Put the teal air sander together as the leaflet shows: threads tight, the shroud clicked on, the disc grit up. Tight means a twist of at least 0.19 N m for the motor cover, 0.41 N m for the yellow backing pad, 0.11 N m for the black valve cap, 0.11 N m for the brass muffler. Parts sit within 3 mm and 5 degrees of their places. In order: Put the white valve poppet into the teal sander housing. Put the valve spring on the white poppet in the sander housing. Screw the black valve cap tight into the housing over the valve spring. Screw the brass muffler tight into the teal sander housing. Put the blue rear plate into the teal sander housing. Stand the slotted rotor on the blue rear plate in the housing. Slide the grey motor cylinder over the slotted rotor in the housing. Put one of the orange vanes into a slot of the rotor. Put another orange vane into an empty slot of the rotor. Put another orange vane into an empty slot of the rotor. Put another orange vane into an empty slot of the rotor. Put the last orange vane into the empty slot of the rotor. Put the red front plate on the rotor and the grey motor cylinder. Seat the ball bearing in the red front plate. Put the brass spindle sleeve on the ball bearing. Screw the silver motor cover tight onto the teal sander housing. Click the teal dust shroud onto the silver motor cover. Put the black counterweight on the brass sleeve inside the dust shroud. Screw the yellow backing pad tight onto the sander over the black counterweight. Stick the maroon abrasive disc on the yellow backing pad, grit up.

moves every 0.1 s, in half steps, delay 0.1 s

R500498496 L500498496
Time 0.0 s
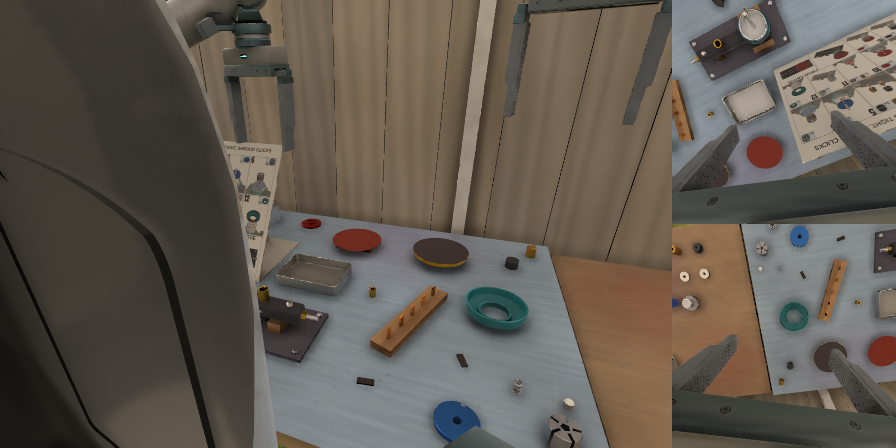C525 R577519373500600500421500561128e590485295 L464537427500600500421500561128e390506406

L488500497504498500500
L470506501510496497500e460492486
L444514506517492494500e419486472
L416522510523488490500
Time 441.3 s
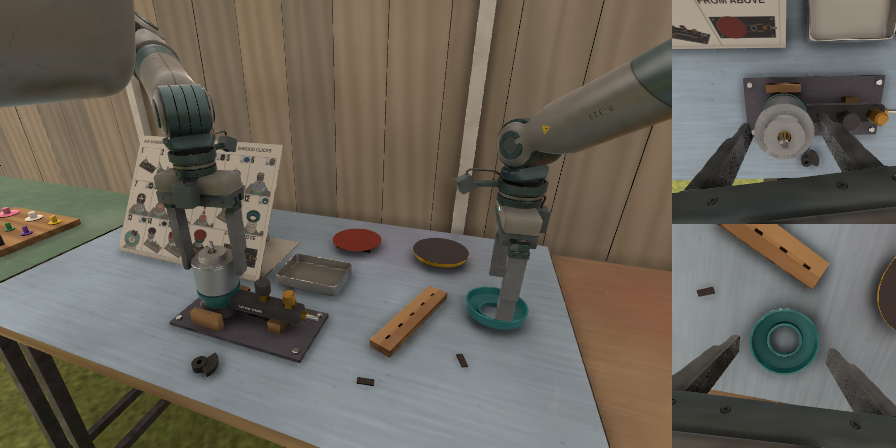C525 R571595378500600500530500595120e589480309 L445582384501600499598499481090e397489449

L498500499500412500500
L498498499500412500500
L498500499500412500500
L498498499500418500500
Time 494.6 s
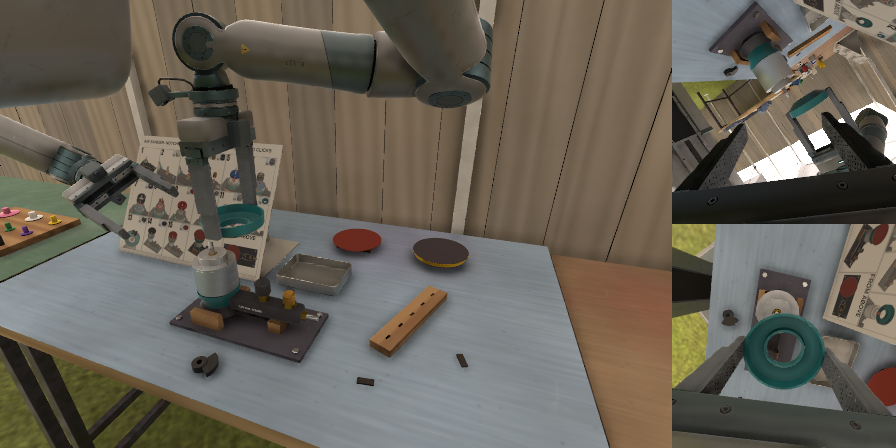C525 R454561385500600500530500595102e540501382 L415560398582519447556459572103e297494412

R447548494
R470552495
R489538496
hold
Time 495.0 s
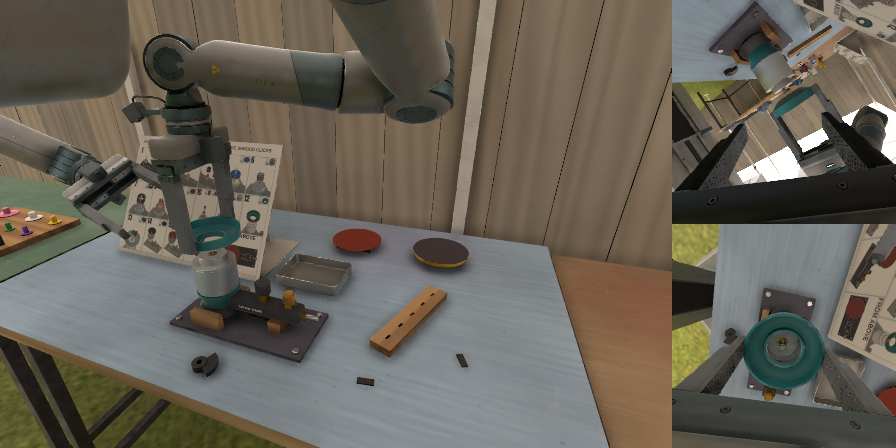C525 R445568385500600500530500595102e530506385 L415560398582519447556459572103e297494412

hold
hold
hold
hold
hold
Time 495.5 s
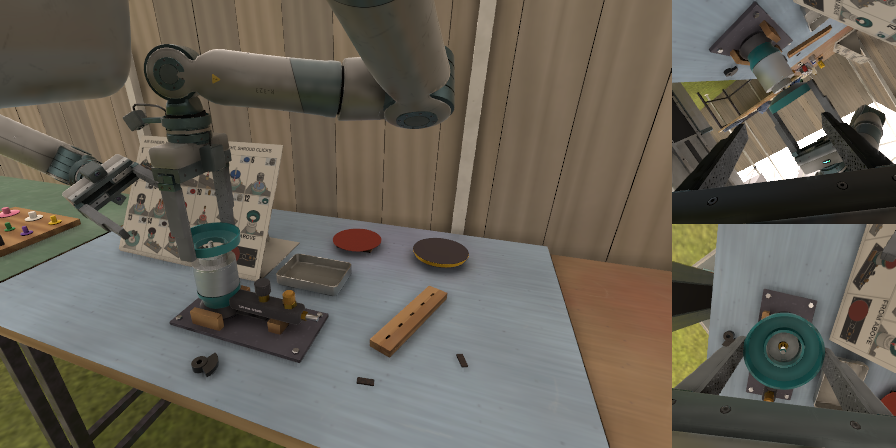C525 R445569384499600500530500595102e530508384 L415560398582519447556459572103e297494412

hold
R503498497
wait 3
R501500496
R501502496
R502506494
hold
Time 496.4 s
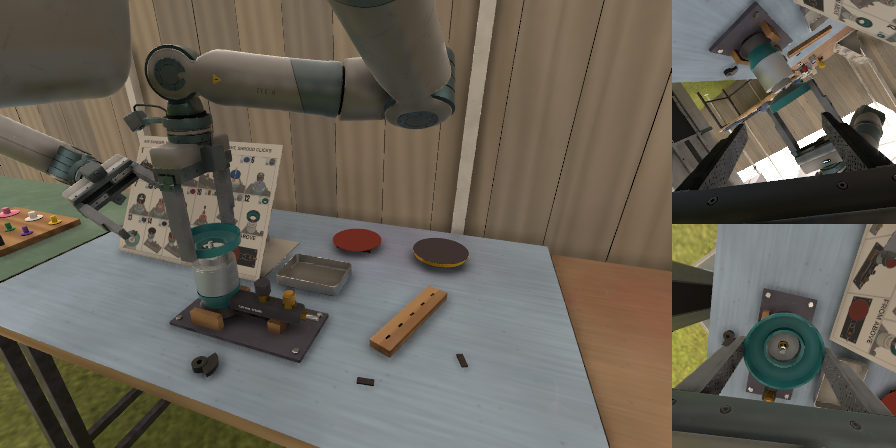C525 R445570384499600500530500595102e530508384 L415560398582519447556459572103e297494412

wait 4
R500500496
hold
R499500497503500499500
R501502498
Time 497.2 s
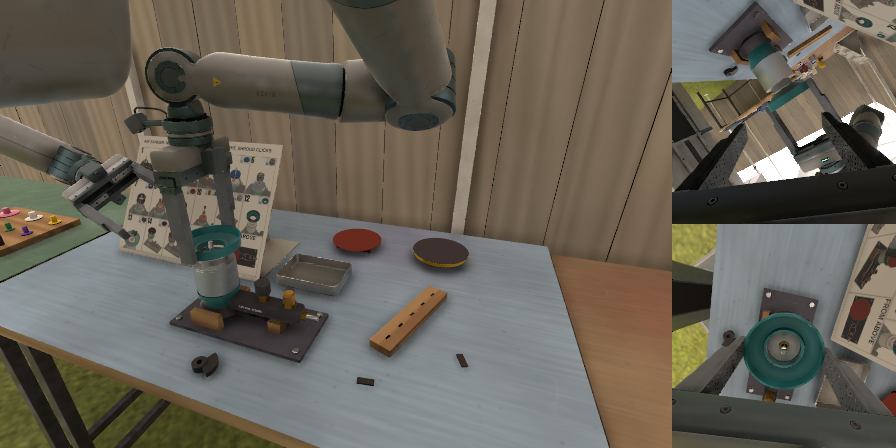C525 R445571384499600500530500595102e530509384 L415560398582519447556459572103e297494412

hold
R501504496500500500500
hold
R501504498
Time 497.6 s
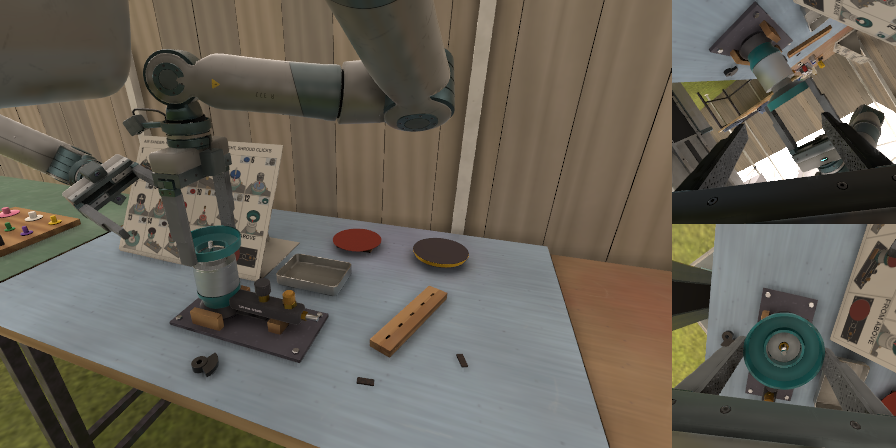C525 R445571384500600501530499595102e530509384 L415560398582519447556459572103e297494412

hold
R501504498
hold
R501504498
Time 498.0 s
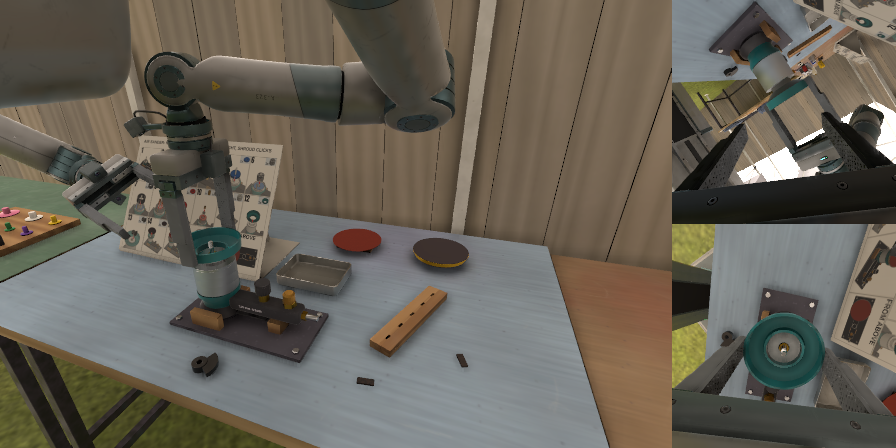C525 R445572384500600500530500595102e530509383 L415560398582519447556459572103e297494412

hold
R501502498
R501502498
R501504498
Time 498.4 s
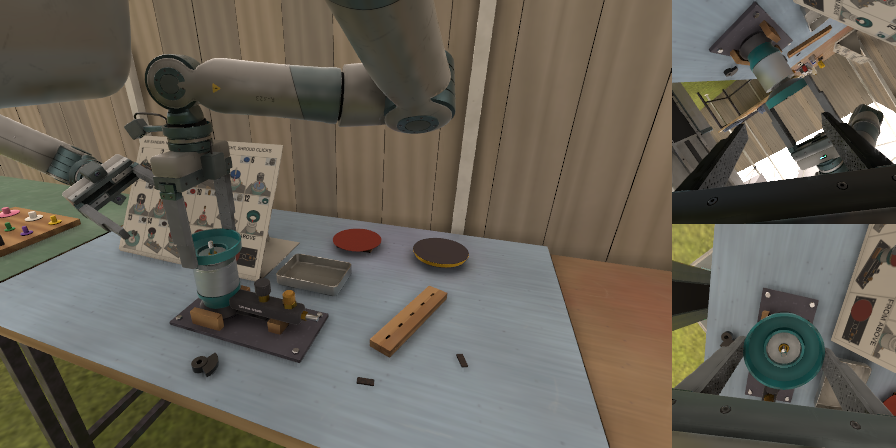C525 R445572384500600500530500595102e530510383 L415560398582519447556459572103e297494412

hold
R501504498
R501504498
hold
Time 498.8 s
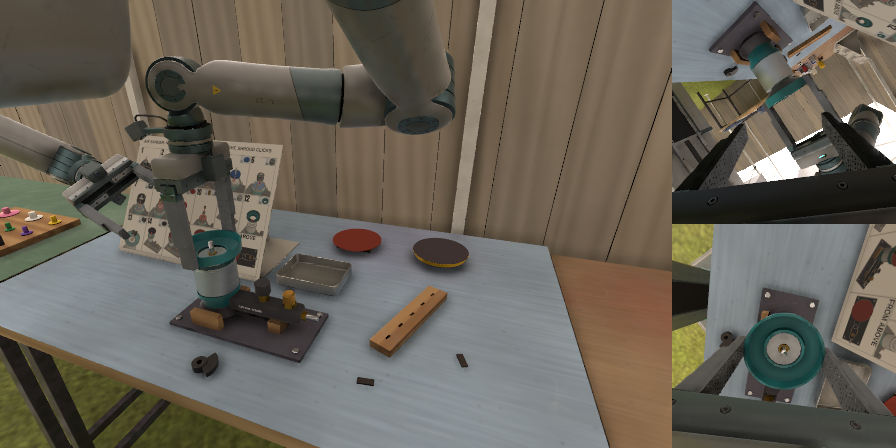C525 R445573384500600500530500595102e530510383 L415560398582519447556459572103e297494412

R501504498
hold
R501504498
R501504498
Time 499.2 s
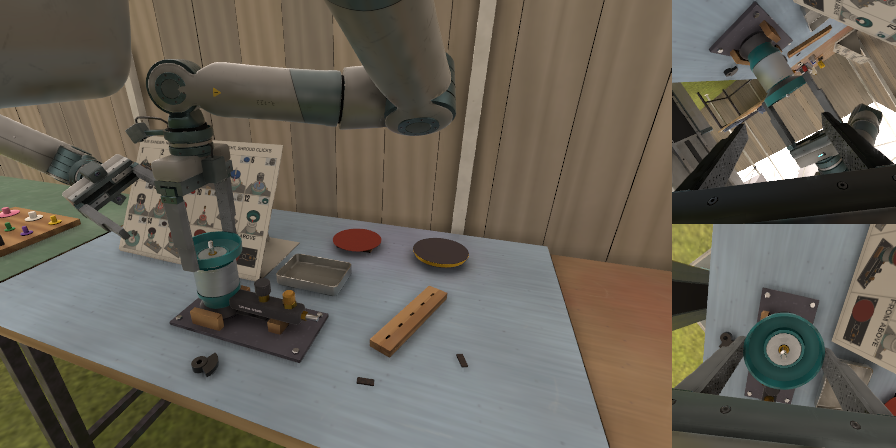C525 R445574384500600500530500595102e530510383 L415560398582519447556459572103e297494412

hold
R501506498
R501498498
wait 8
R499496497
hold
R499494497
hold
hold
R501498498
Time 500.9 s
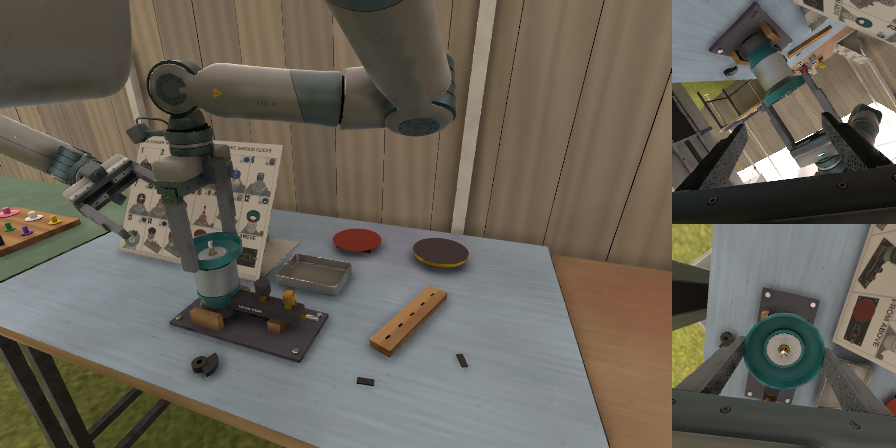C525 R445574384500600500530500595102e530510383 L415560398582519447556459572103e297494412

hold
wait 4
R499498497502500501514
hold
hold
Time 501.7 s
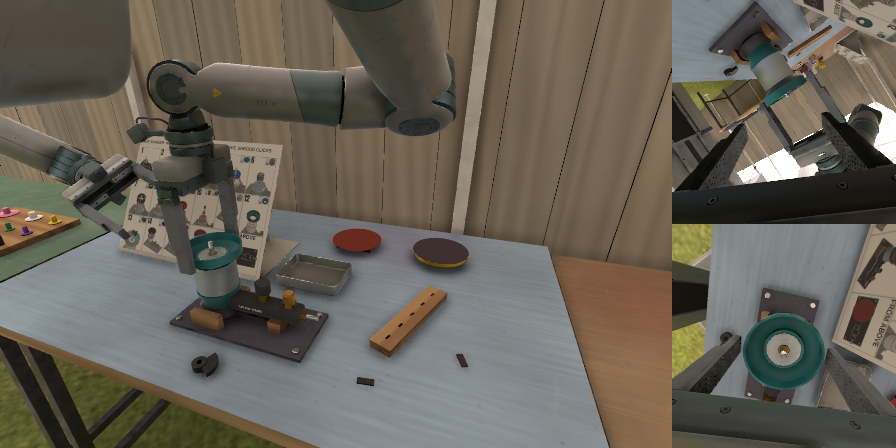C525 R445574384500600500530500595116e530510383 L415560398582519447556459572103e297494412

hold
hold
hold
R503478497
R503456497500502500500
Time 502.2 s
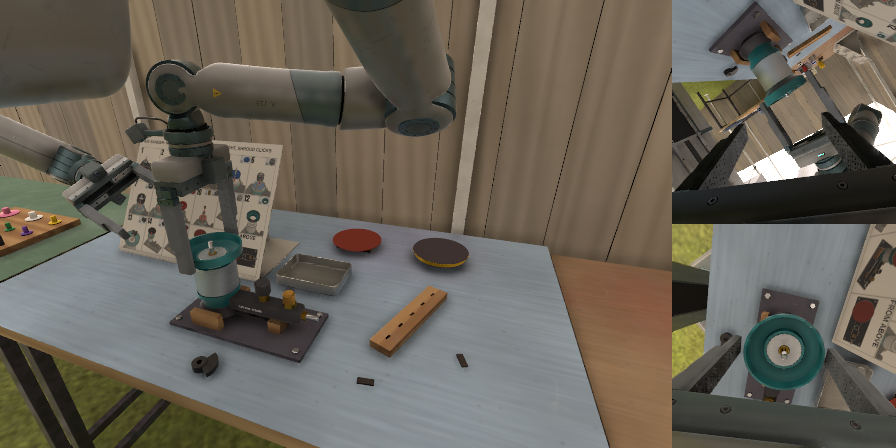C525 R445574384500600501530499595116e530510382 L415560398582519447556459572103e297494412

R503436493500508500500
R504434484498516499500e498460527
R504450467498526499500e497464525
R506470457500536500500
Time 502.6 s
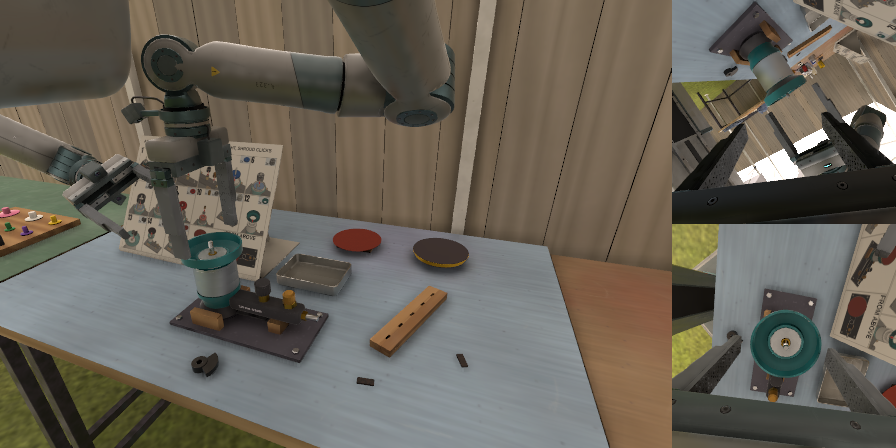C525 R445566383499600500534500594116e530507385 L415560398582519447556459572103e297494412

R504488446500544500500e497492507
R506496442500548500493e495494507
R505500439500548500500e494486510
R505502439500548500490e492490510
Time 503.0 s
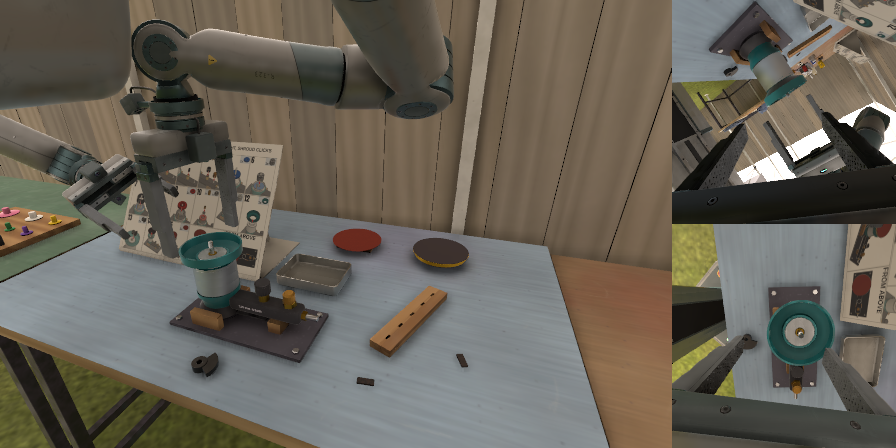C525 R446563375500600501554500584109e529505386 L415560398582519447556459572103e297494412

R505502439498548499500e490502503
R505502439498550499491e489508500
R504502441498550499500e486506503
R504502441500550500490e485502505
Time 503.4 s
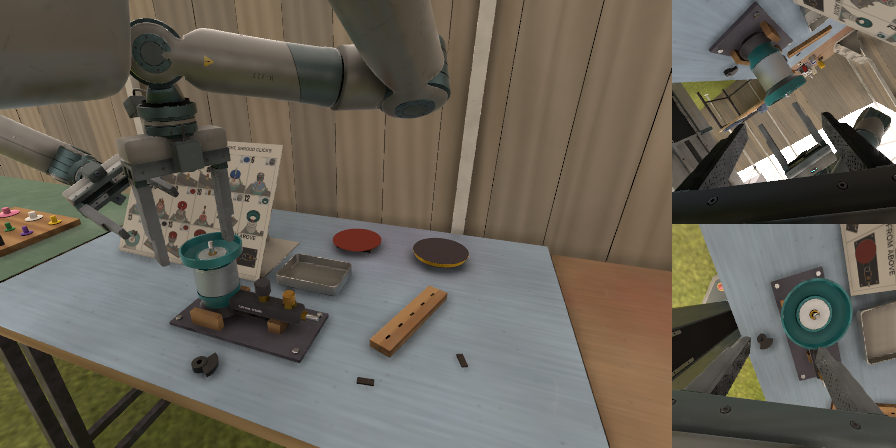C525 R447564367500600500574500567091e528505387 L415560398582519447556459572103e297494412

R502508445500548500500e487512499
R503514449500548500491e490518494
R502526458500548500500
R503536465500550500490e500540472
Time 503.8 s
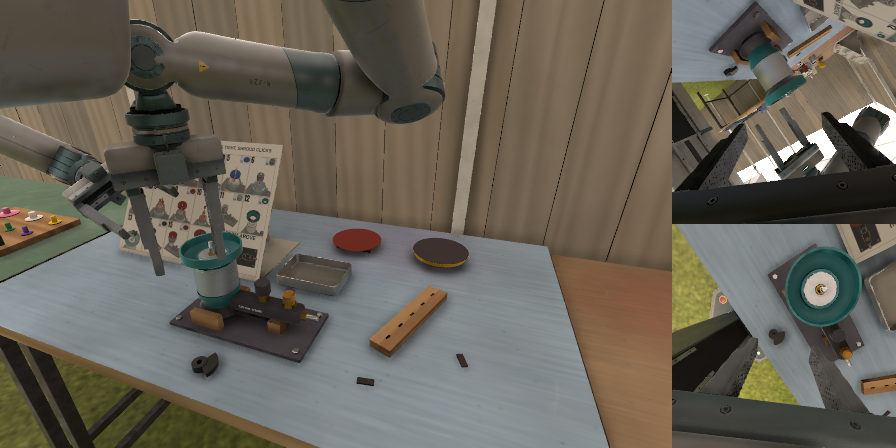C525 R447565359500600501589500546072e526506387 L415560398582519447556459572103e297494412

R501546470500550500500e504538474
R504550474500550500492e504528478
R501550475500548500500
R503554477500546500500
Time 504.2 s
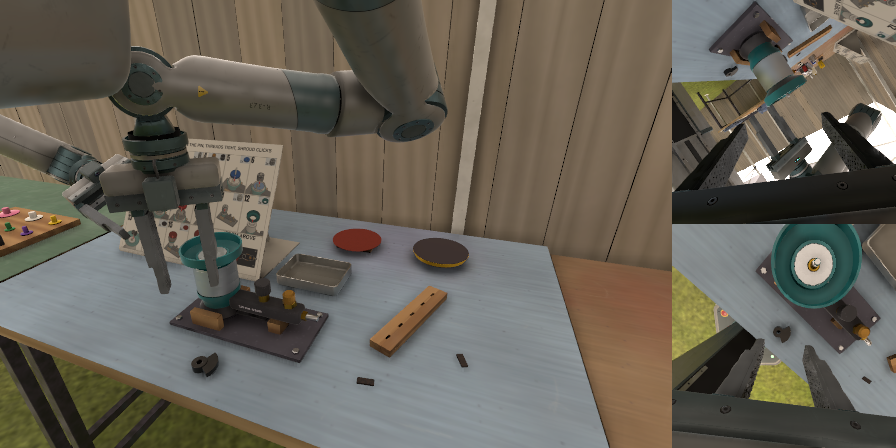C525 R447572355500600500598500521054e526512383 L415560398582519447556459572103e297494412

R501570481500536500500e516546455
R501590486500524500500
R502608490
R502616494e516538455
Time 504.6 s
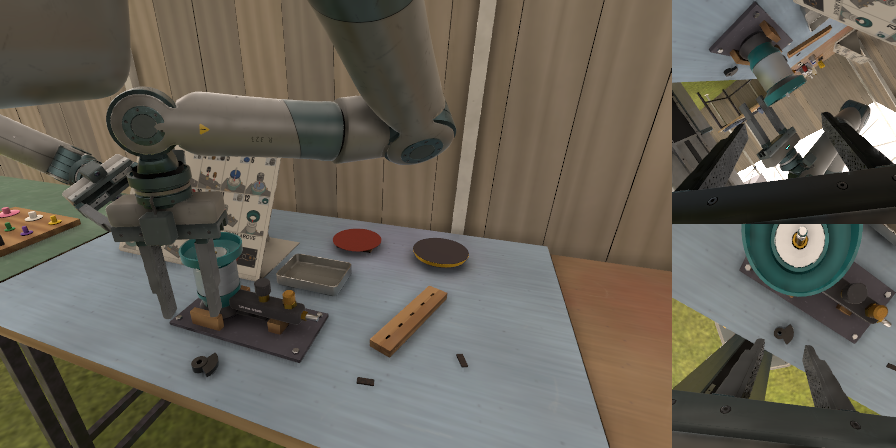C525 R447583352501600500600499503054e527519377 L415560398582519447556459572103e297494412

R503606497502502501500
R503584499
R503552499
R501528498
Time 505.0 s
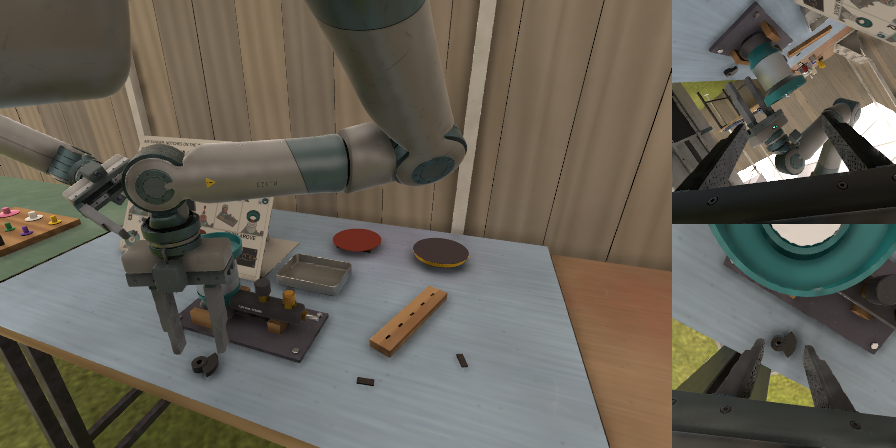C525 R447599352501600500600499501054e529525371 L415560398582519447556459572103e297494412

R501510496
hold
hold
hold
hold
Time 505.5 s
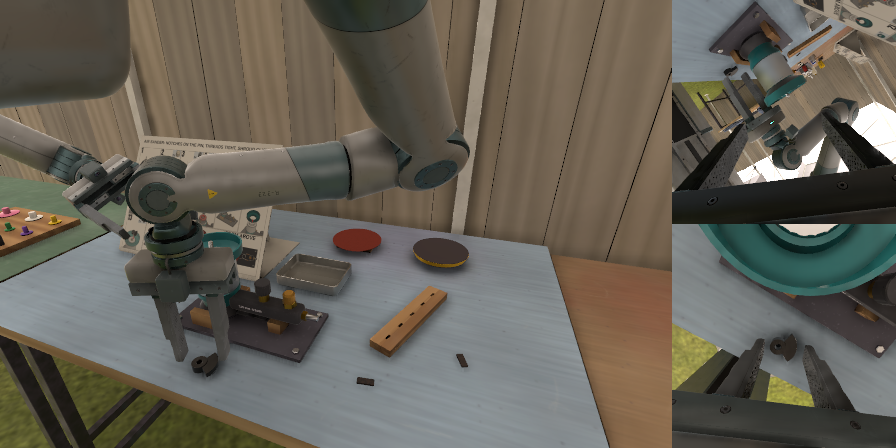C525 R447601352500600500600500501054e529526369 L415560398582519447556459572103e297494412

R501502498
R501506498500500500503
R501510498
R501512496e499498502
R500514496500498500493
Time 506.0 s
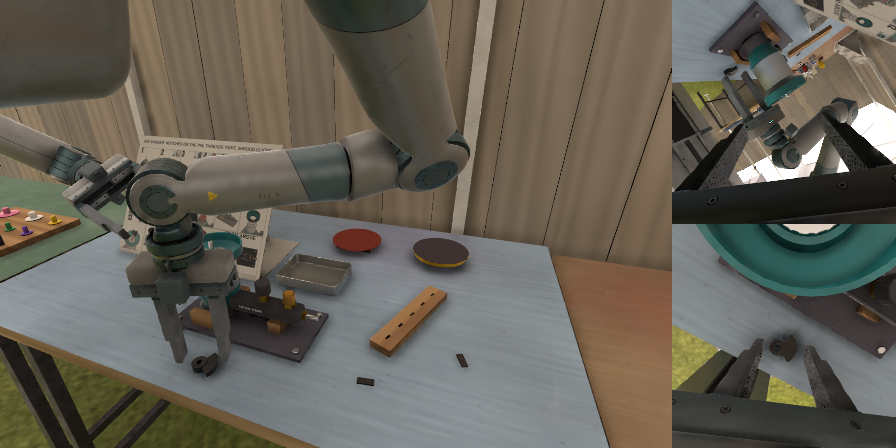C525 R447602352500600500600500501057e529526369 L415560398582519447556459572103e297494412

R500514496
R500516496
R501514496
R501512496
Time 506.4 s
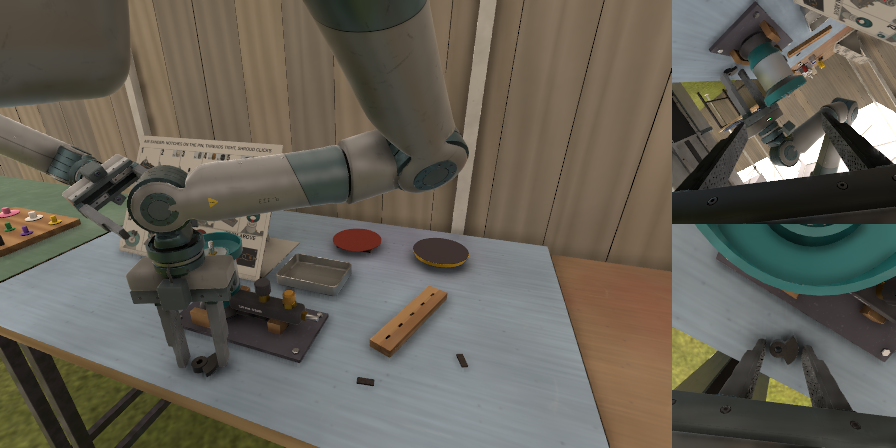C525 R447605352500600500600500502050e529526369 L415560398582519447556459572103e297494412

R501508496
hold
hold
hold
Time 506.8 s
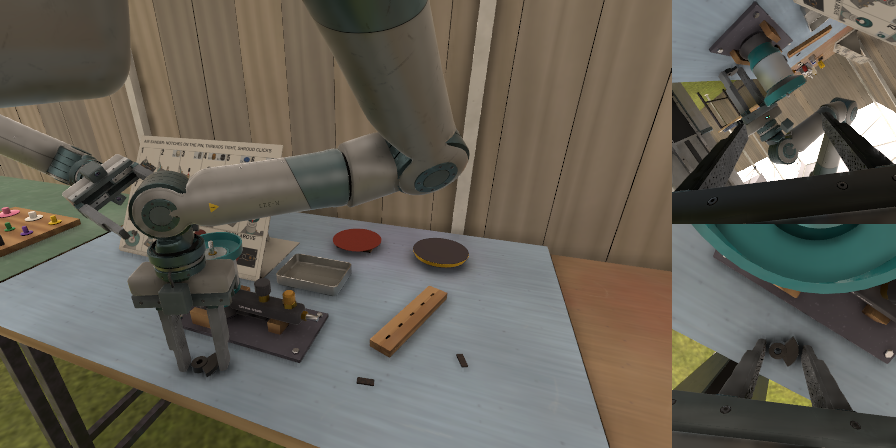C525 R447606352500600500600500502050e529527368 L415560398582519447556459572103e297494412

R501500498499500502493
hold
hold
R501498498500500500493
hold
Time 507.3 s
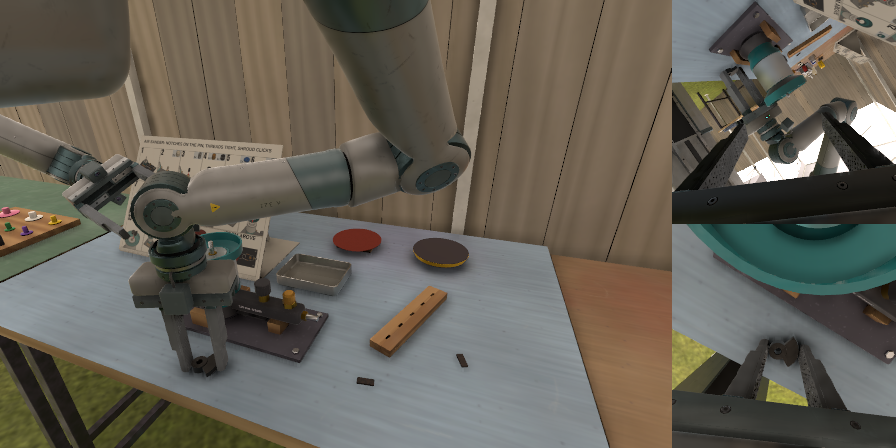C525 R447606352500600500600500502043e530527368 L415560398582519447556459572103e297494412

R501498498502500501493
hold
hold
R501500496500500500500
